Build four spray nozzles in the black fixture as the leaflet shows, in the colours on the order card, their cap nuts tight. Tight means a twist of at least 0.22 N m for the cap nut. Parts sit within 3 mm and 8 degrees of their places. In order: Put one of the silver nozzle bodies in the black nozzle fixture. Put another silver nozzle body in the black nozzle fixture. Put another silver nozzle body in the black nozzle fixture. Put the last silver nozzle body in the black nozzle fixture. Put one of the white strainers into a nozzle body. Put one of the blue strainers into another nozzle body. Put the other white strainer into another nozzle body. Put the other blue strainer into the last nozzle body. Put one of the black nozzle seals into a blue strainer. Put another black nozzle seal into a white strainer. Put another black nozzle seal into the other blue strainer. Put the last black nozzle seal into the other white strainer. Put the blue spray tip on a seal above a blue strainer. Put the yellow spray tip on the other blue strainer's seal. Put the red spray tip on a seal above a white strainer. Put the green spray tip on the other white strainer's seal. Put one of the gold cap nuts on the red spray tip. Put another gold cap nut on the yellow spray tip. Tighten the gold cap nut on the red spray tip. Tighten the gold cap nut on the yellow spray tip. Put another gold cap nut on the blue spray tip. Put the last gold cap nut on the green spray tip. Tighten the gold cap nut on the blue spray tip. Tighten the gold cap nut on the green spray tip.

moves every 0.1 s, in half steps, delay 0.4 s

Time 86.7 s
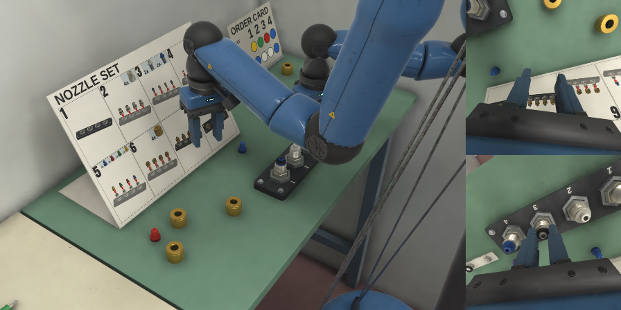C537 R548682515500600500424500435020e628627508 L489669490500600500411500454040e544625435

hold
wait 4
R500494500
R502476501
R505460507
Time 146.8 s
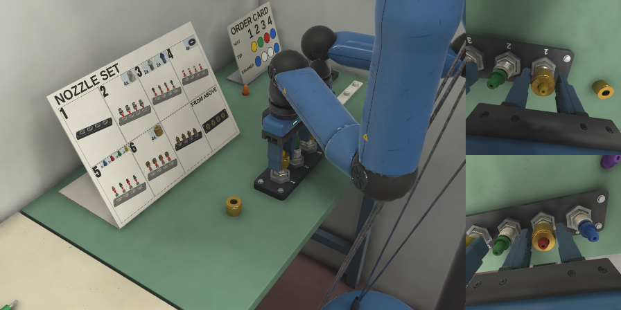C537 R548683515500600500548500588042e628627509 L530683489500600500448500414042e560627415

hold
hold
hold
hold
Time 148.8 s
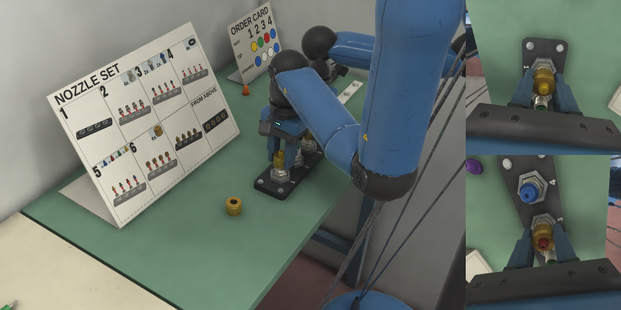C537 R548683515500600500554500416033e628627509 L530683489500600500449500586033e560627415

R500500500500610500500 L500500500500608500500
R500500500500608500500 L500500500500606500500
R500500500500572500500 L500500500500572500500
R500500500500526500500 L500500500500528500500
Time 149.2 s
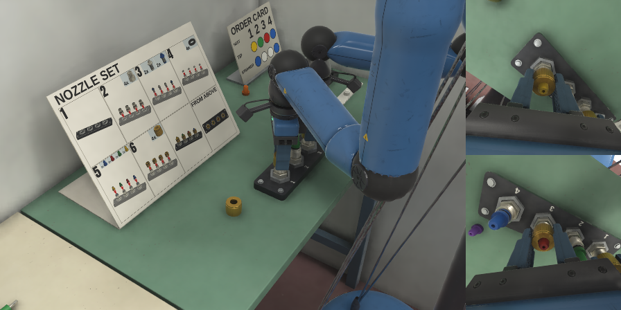C537 R548683515500600500484500401033e628627509 L530683489500600500519500598033e560627415

hold
R500500500500500500500
R500500500500500500514 L500500500500500500514
R500500500500500500509 L500500500500500500509
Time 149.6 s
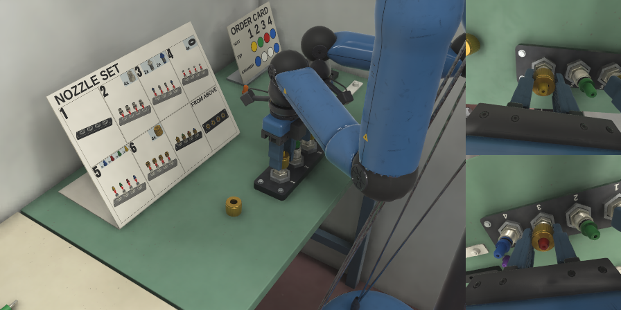C537 R548683515500600500436500423033e628627508 L530683489500600500566500575033e560627415

hold
hold
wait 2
R500498500500498500500 L500500500500498500500
R500498500500462500500 L500500500500462500500
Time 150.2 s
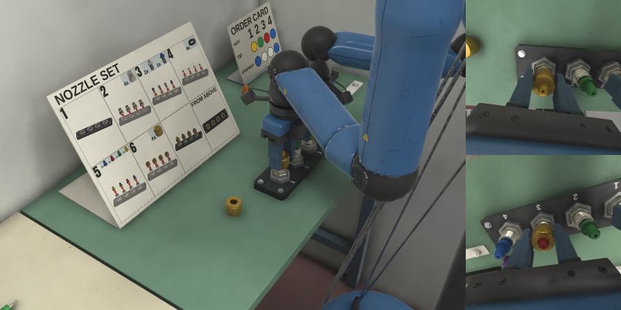C537 R548683515500600500436500423042e628627508 L530683489500600500566500575042e561627415

R500500500500418500500 L500500500500418500500
R500500500500396500500 L500500500500396500500
R500500500500392500500 L500498500500392500500
R500500500500392500500 L500498500500392500500
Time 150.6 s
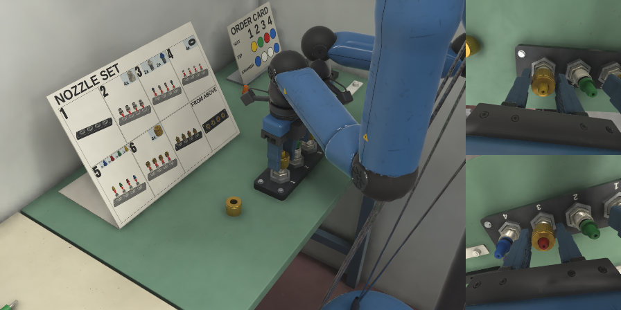C537 R548683515500600500446500416042e628627508 L530683489500600500557500582042e560627415

R500500500500392500500 L500500500500390500500
R500500500500390500500 L500500500500390500500
R500500500500390500500 L500500500500392500500
R500500500500392500500 L500500500500392500500
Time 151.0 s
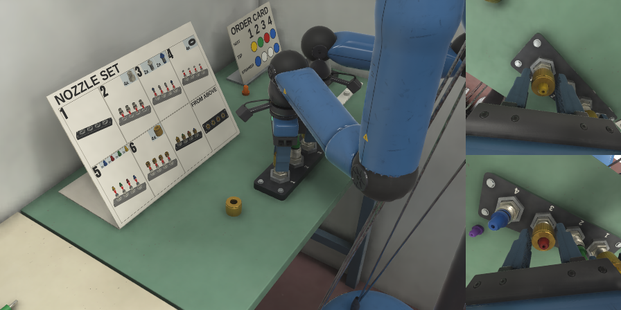C537 R548683515500600500524500403042e628627509 L530683489500600500480500598042e561627415

R501498498500392500500 L500500500498392499500
R501498498500390500500 L501500498498390499500
R500500500500390500500 L500498500500390500500
R500500500500392500500 L500498500500392500500
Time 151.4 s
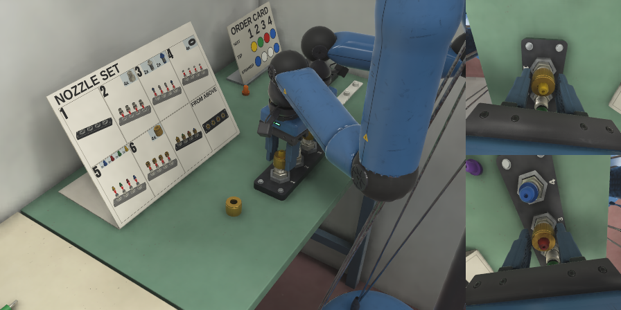C537 R548683515500600500588500453042e628627509 L530683489500600500414500550042e561627415

R500500500500392500500 L500500500500392500500
R500500500500390500500 L500500500500390500500
R500500500500394500500 L500500500500394500500
R500498500500430500500 L500500500500430500500
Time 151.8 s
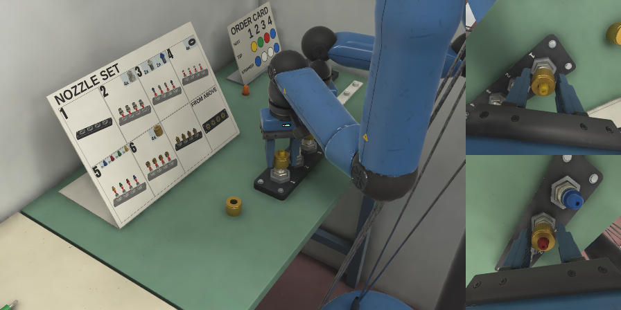C537 R548683515500600500594500534042e628626509 L530683489500600500405500470042e560627415

R500498500500472500500 L500500500500472500500
hold
R500500500
R500500500500502500482 L500500500500500500482
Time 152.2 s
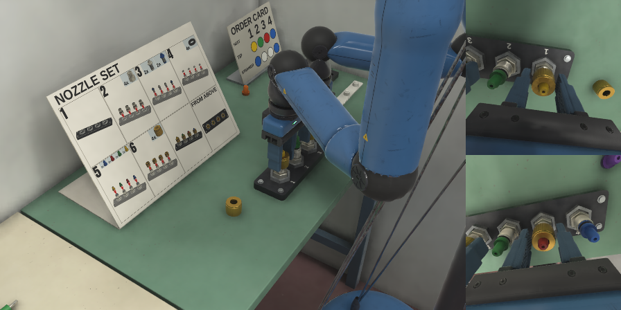C537 R548683515500600500549500587042e628627509 L530683489500600500448500415042e560627415

hold
hold
hold
hold
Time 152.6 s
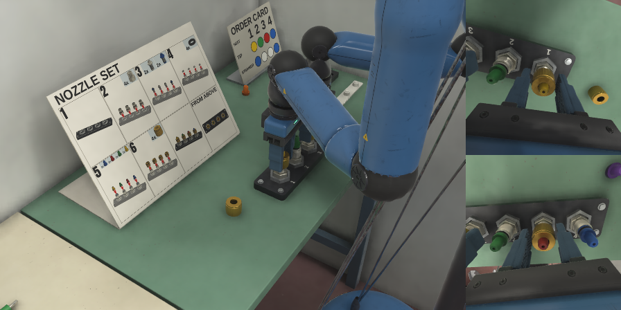C537 R548683515500600500547500588042e628627509 L530683489500600500451500413042e560627415

hold
R500500500500502500500 L501498498500504500500
R500500500500536500500 L501498498500538500500
R500500500500582500500 L500498500500582500500
R500500500500604500500 L500498500500604500500
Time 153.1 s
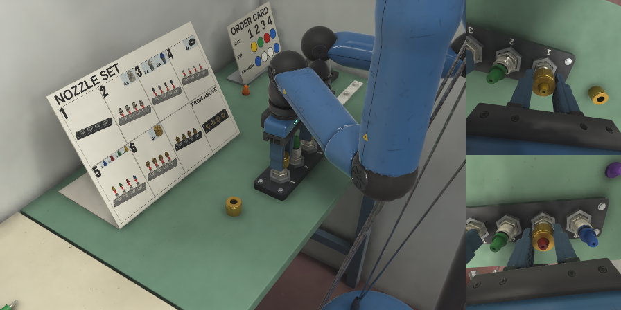C537 R548683515500600500547500588033e628627509 L530683489500600500451500413033e560627415

R500500500500608500500 L500498500500608500500
R500500500500610500500 L500498500500610500500
R500500500500610500500 L500498500500610500500
R500500500501608498500 L500498500500608500500
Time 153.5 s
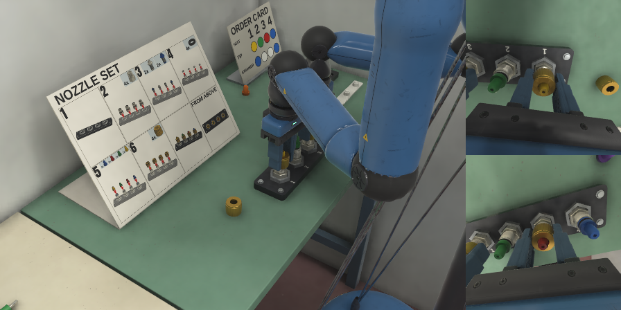C537 R548683515500600500578500562033e628627508 L530683489500600500420500440033e561627415

R500500500501608498500 L500498500500608500500
R500500500500610500500 L500498500500610500500
R500500500500610500500 L500500500500610500500
R500500500500610500500 L500500500500610500500
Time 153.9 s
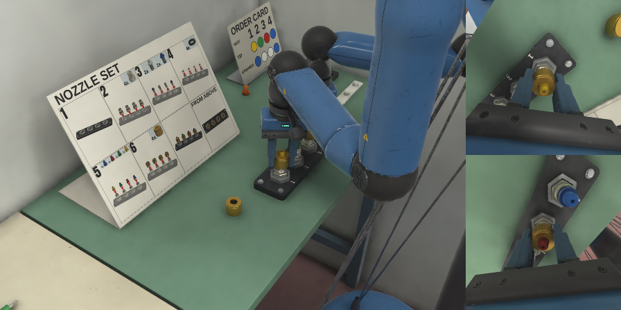C537 R548683515500600500599500484033e628627508 L530683489500600500402500520033e560627415

R498500499500608500500 L500500500500610500500
R498500499500608500500 L498500499500608500500
R500500500500610500500 L498500499500608500500
R500500500500610500500 L500500500500610500500
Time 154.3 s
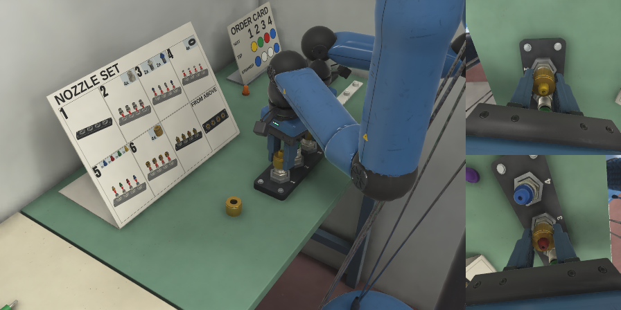C537 R548683515500600500554500416033e628626508 L530683489501600500449501586033e560627415

R500500500500606500500 L500500500500606500500
R500500500500572500500 L500498500500572500500
R500500500500528500500 L500498500500528500500
hold
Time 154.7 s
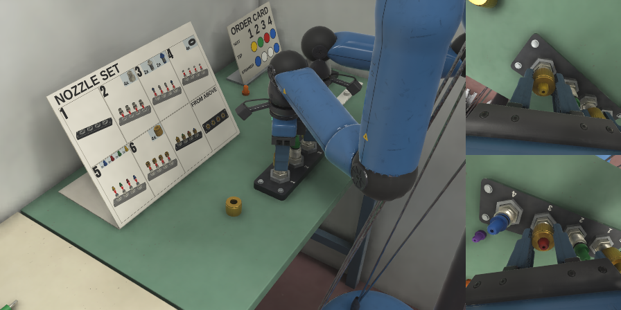C537 R548683515500600500474500403033e628627508 L530683489500600499529500596033e560627415

hold
hold
hold
hold
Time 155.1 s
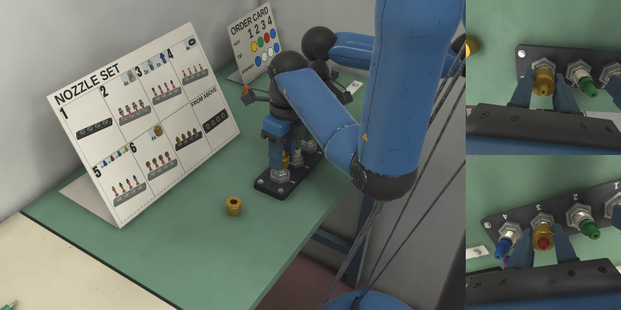C537 R548683515500600500436500423033e628627508 L530683489500600499566500575033e560627415

hold
R500500500500500500514 L500496500500500500514
R500500500500500500509 L500496500500500500509
L500498500
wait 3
R500500500500482500500 L500500500500482500500
R500500500500440500500 L500500500502440501500
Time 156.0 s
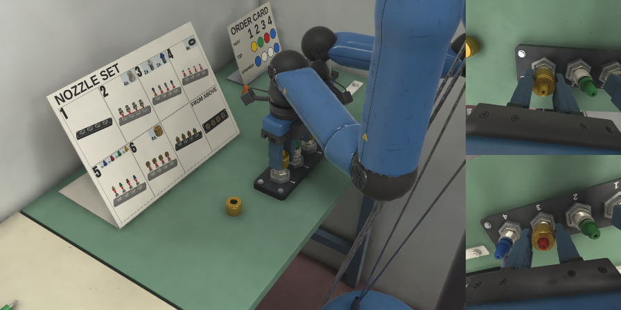C537 R548683515500600500436500423047e628626508 L530683489500600499566500575040e560627415

R500500500500406500500 L500500500502406501500
R500498500500392500500 L500500500500394500500
R500498500500390500500 L500500500500390500500
R500500500500392500500 L500500500500390500500
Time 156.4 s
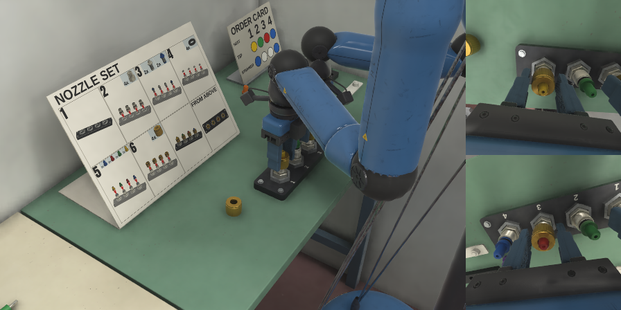C537 R548683515500600500446500416042e628626508 L530683489500600500557500582042e560627415

R500500500500392500500 L501498498500392500500
R500500500500390500500 L500498500500392500500
R500500500500390500500 L500500500500390500500
R500500500500392500500 L500500500500390500500
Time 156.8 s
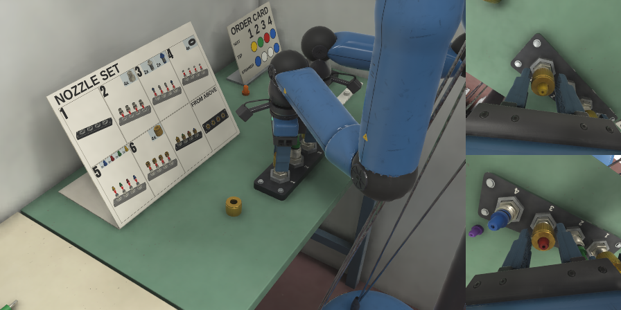C537 R548683515500600500524500403042e628627508 L530683489500600500479500598042e560627415

R500498500500392500500 L500500500500392500500
R500498500500390500500 L500500500500392500500
R500500500500390500500 L500500500500390500500
R501500498500392500500 L500498500500390500500
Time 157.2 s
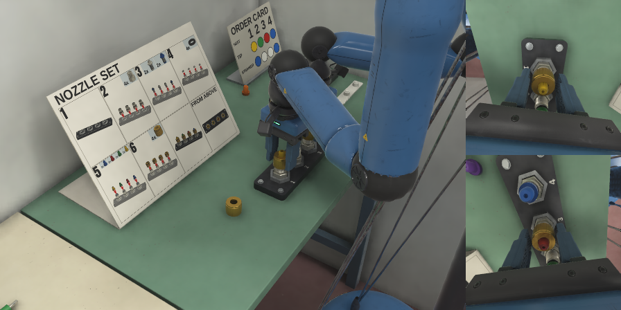C537 R548683515500600500588500453042e628627508 L530683489500600500414500550042e560627415

R501500498500392500500 L500498500500392500500
R500500500500390500500 L500500500500392500500
R500500500500408500500 L500500500500408500500
R500500500500452500500 L500500500500450500500
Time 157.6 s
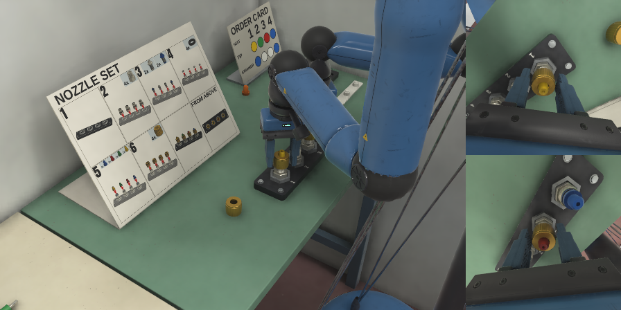C537 R548683515500600500594500534042e628627509 L530683489500600500405500470042e560627415

R500500500500486500500
hold
hold
hold
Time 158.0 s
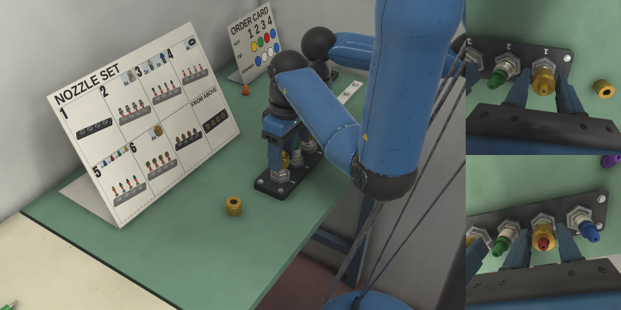C537 R548683515500600500548500587042e628627509 L530683489500600500448500414042e560627415

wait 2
L501500498
hold
L500500500
hold
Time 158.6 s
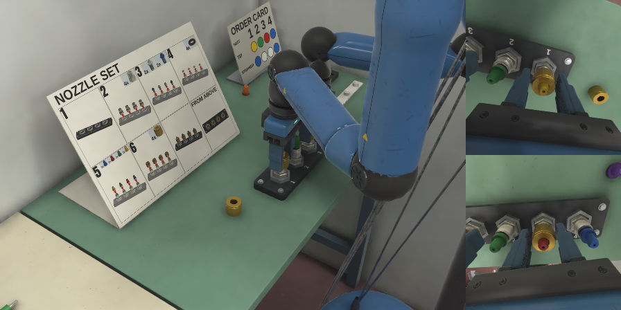C537 R548683515500600500546500589042e628627509 L530683489500600500450500413042e560627415

R500498500500500500482 L500500500500500500482
hold
hold
hold
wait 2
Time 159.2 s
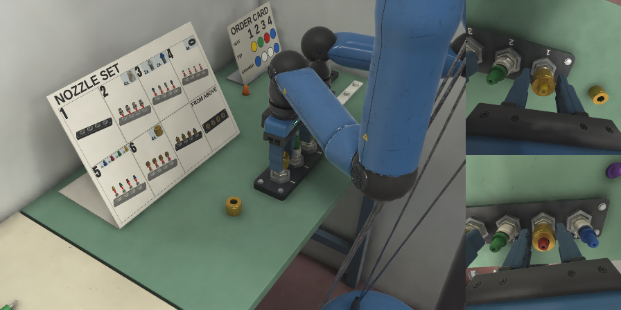C537 R548683515500600500547500589036e628627509 L530683489500600500450500413040e560627415

R500500500500504500500 L500500500500502500500
R500500500500538500500 L500500500500536500500
R500500500500582500500 L500500500500582500500
R500500500500604500500 L500500500500604500500
R500500500500608500500 L500500500500608500500
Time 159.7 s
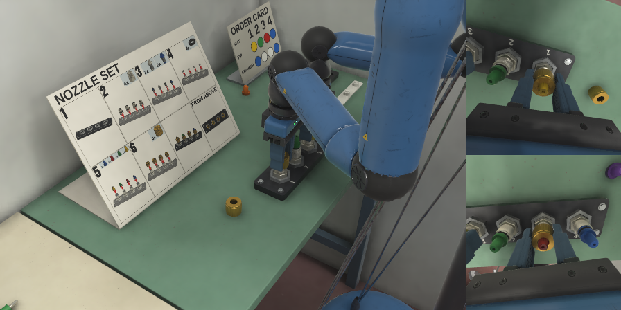C537 R548683515500600500547500588032e628627509 L530683489500600500450500414033e560627415

R501500498500608500500 L500500500500608500500
R501500498500608500500 L500500500500610500500
R500500500500610500500 L500500500500610500500
R498500499500610500500 L500500500500610500500
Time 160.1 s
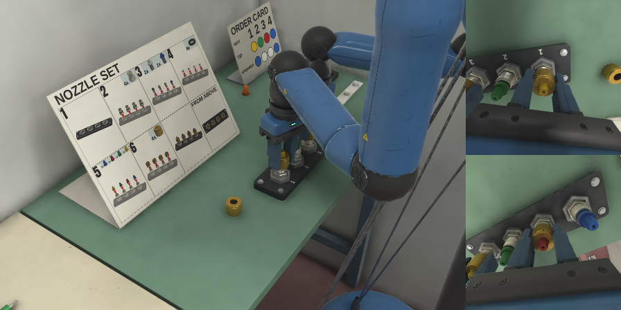C537 R548683515500600500589500545032e628627508 L530683489500600500409500458033e560627415

R498500499500608500500 L500500500500608500500
R498500499500608500500 L500500500498608499500
R498500499500610500500 L500500500498610499500
R498500499500610500500 L500500500500610500500
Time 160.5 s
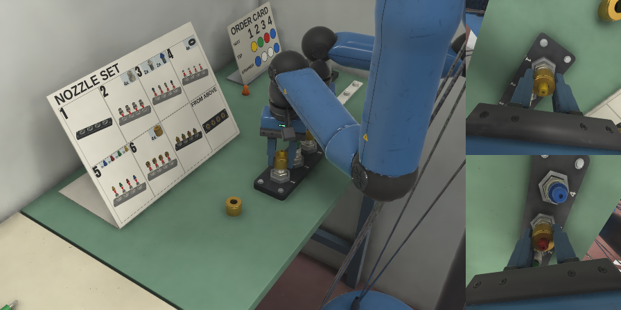C537 R548683515500600500593500464032e628626508 L530683489500600500408500540033e561627415

R500500500500610500500 L500500500500610500500
R500500500500608500500 L500500500500608500500
R500500500500608500500 L500500500500608500500
R500500500500606500500 L500500500500606500500
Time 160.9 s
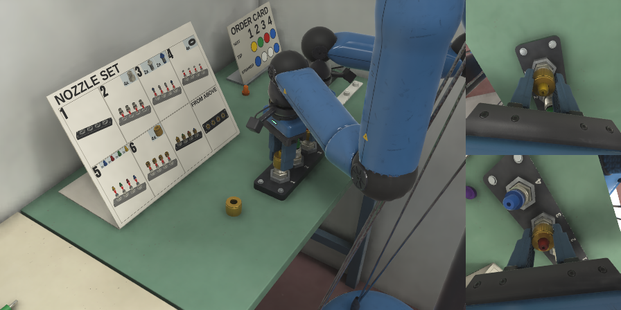C537 R548683515500600501535500406032e628627509 L530683489500600500468500595033e560627415

R500500500500572500500 L500500500500572500500
R500500500500528500500 L500500500500528500500
hold
hold
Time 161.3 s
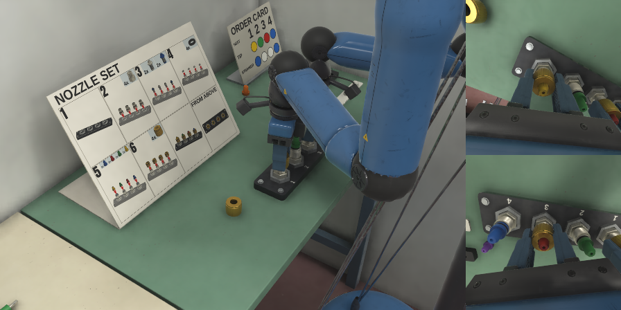C537 R548683515500600500455500411032e628627509 L530683489500600500548500588033e560627415

R500500500500500500514 L500500500500500500515
R500500500500500500510 L500500500500500500509
hold
hold
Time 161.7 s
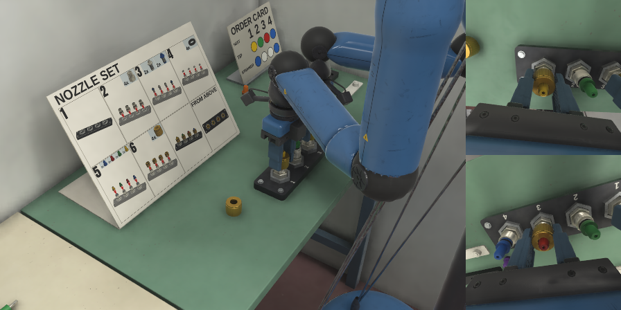C537 R548683515500600500436500423032e627627509 L530683489500600500567500575033e560627415

hold
hold
R500500500500482500500 L500498500500482500500
R500500500500440500500 L500498500500440500500
R500500500499406502500 L500500500500406500500
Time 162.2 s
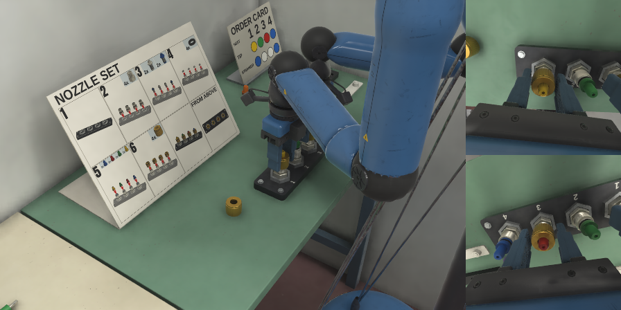C537 R548683515500600500436500423042e628627509 L530684489500600500567500575042e561627415

R500500500499394502500 L500500500500392500500
R500500500500390500500 L500500500500390500500
R500498500500390500500 L500500500500392500500
R500498500500392500500 L501500498500392500500
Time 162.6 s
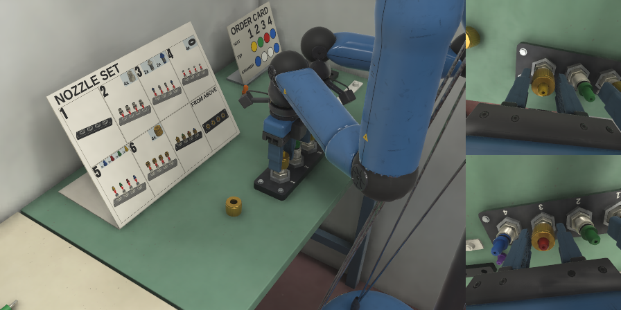C537 R548683515500600500463500407042e628627508 L530683489500600500541500591042e561627415

R500500500500392500500 L501500498500390500500
R500500500500390500500 L500500500500390500500
R500500500500390500500 L500498500500392500500
R500500500500392500500 L500498500500392500500
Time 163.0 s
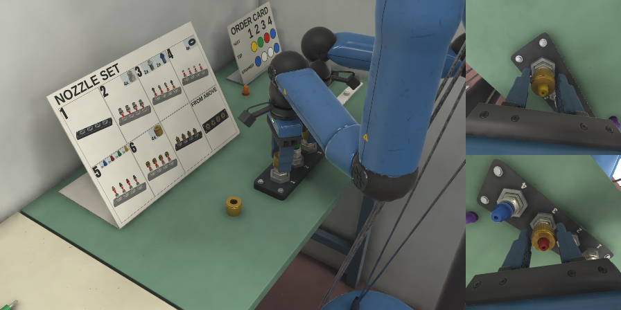C537 R548683515500600500543500410042e628627508 L530684489500600500460500592042e561627415

R500500500500392500500 L500500500500392500500
R500500500500390500500 L500500500500390500500
R500500500500390500500 L500500500500390500500
R500498500500392500500 L500500500500392500500
